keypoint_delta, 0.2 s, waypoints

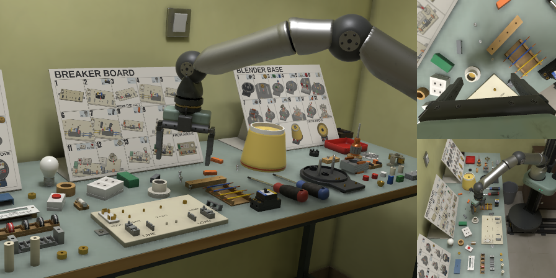R -28 402 1259, -2 100 2, 99 2 -10, 110. Camera 500, 2 27 96, 100 -9 0

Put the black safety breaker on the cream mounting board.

R498500472507502514501498479
